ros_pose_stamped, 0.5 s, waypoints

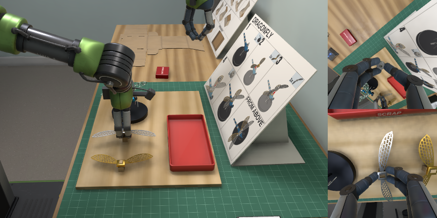R 489 -166 45, 0 0 -100, 1 -100 0, 14, tips 0 -16 145, 12 15 147, -12 15 147. L 715 103 211, 0 0 -100, 73 -69 0, 5, tips 0 11 144, 12 -13 145, -12 -8 145. Base. Camera 569 -835 544, 3 84 -54, 100 -4 0
right_pose: {position: {x: 0.4888, y: -0.1662, z: 0.0454}, orientation: {x: -1.000, y: -0.006, z: -0.001, w: 0.001}}
right_gripper: {position: 0.0144}
right_thumb: {thumb_x: 0.0000, thumb_y: -0.0162, thumb_z: 0.1449}
right_index: {index_x: 0.0115, index_y: 0.0153, index_z: 0.1465}
right_middle: {middle_x: -0.0115, middle_y: 0.0152, middle_z: 0.1465}
left_pose: {position: {x: 0.7145, y: 0.1033, z: 0.2110}, orientation: {x: -0.919, y: -0.395, z: 0.000, w: 0.001}}
left_gripper: {position: 0.0048}
left_thumb: {thumb_x: 0.0000, thumb_y: 0.0111, thumb_z: 0.1438}
left_index: {index_x: 0.0115, index_y: -0.0130, index_z: 0.1454}
left_middle: {middle_x: -0.0115, middle_y: -0.0084, middle_z: 0.1451}
base: {forward: 0.0000, left: 0.0000, turn_left: 0.000}

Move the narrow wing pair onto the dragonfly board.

right_pose: {position: {x: 0.4891, y: -0.1669, z: 0.0409}, orientation: {x: -1.000, y: -0.006, z: 0.000, w: 0.001}}
right_gripper: {position: 0.0003}
right_thumb: {thumb_x: 0.0000, thumb_y: -0.0039, thumb_z: 0.1401}
right_index: {index_x: 0.0115, index_y: 0.0044, index_z: 0.1428}
right_middle: {middle_x: -0.0115, middle_y: 0.0046, middle_z: 0.1428}
left_pose: {position: {x: 0.7144, y: 0.1033, z: 0.2112}, orientation: {x: -0.919, y: -0.395, z: 0.000, w: 0.001}}
left_gripper: {position: 0.0005}
left_thumb: {thumb_x: 0.0000, thumb_y: -0.0048, thumb_z: 0.1367}
left_index: {index_x: 0.0115, index_y: 0.0038, index_z: 0.1376}
left_middle: {middle_x: -0.0115, middle_y: 0.0011, middle_z: 0.1406}
